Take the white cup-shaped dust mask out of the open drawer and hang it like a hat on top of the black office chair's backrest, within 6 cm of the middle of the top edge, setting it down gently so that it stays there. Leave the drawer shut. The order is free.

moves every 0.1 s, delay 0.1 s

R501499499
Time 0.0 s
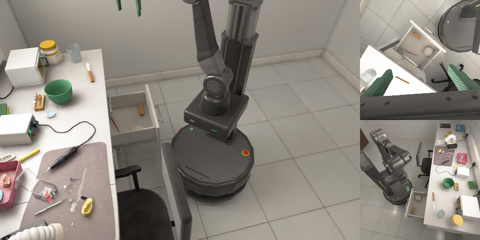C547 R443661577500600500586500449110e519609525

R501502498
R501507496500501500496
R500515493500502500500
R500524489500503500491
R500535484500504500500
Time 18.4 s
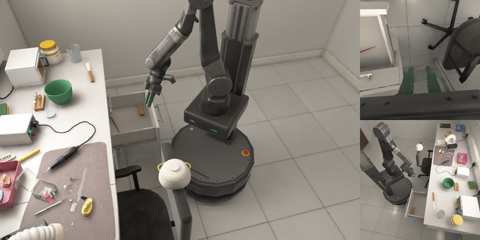C547 R466745502469590468535480409021e525606508

R495532545496498505496
R498532545496499505500
R500532545496499505496
R502533545497499505500
R504534544497499505497
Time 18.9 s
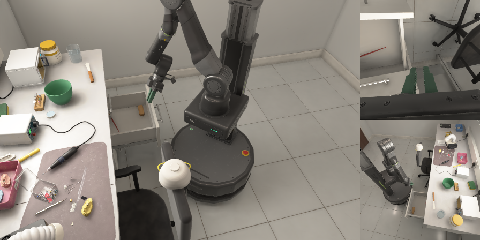C547 R465762526462584461539476411013e501618533

R507534543496499505500
R510533542496499504500
R513533541497499504500
R516534540497499504497
R520535540497499504500
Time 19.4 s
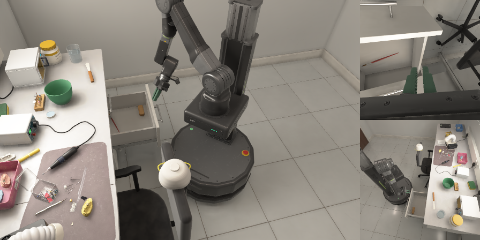C547 R470780549456577454543473414005e494639565

R522536539497499504497
R523538536497499503500
R521541531498499502500
R516546525499500502500
R511551519
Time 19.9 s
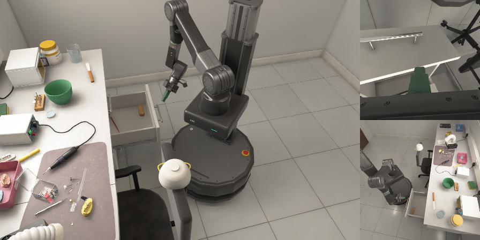C547 R481801568452571449547471416000e502662592

R506554512
R501555507
R497551503
R495544500
R496531499
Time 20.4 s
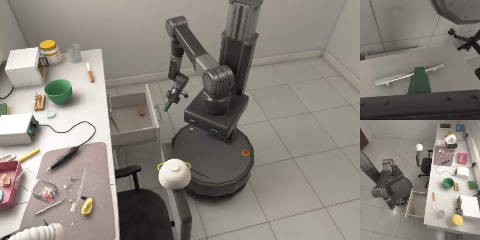C547 R482829573451571448547471416000e502691603

R498519499
R499508499
R500502499500500500500
hold
R500499500
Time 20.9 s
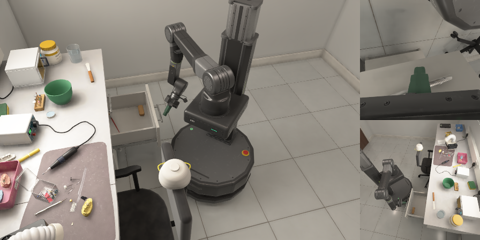C547 R481837573452571449547471416000e500701603

hold
hold
R500499499
R500499498
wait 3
R496499499
R491500497
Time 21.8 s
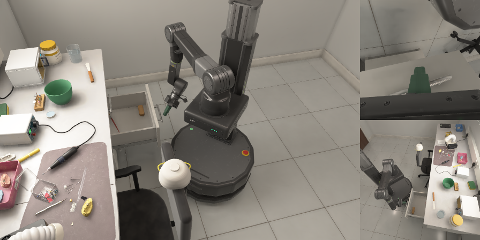C547 R481836572452571449547471416000e500701603

R486500496
R482500494
R479500494
R477500493
R470499491
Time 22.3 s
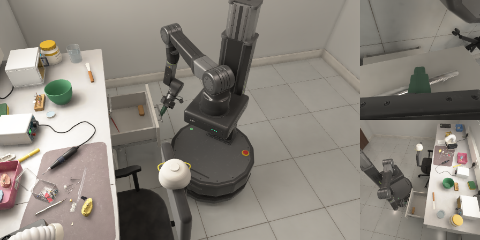C547 R473837570452571449547471416000e494701599

R463499488
R457500487
R454500487
R451500486
R450499486
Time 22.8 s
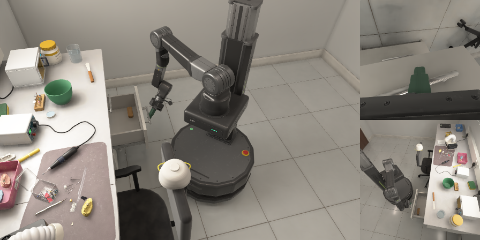C547 R453837565452571448547471416000e480701588

R450499485
R450498485
R450497487
R451497488
R455498489
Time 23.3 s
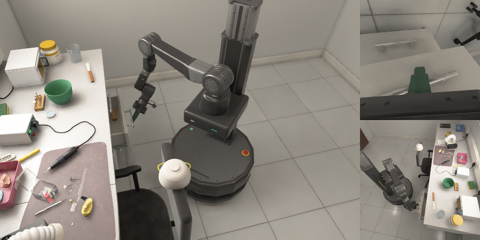C547 R426837558452571448547471416000e466702573

R461499490
R471499493
R479499495
R484499496
R487500496
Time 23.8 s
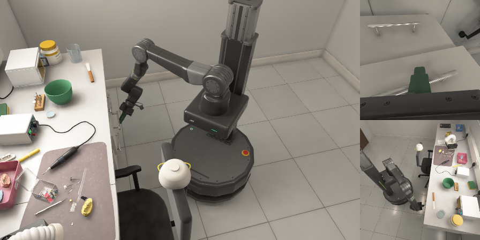C547 R408836553452571448547471416000e459705563

R489500497
R492500497
R495499498
hold
hold
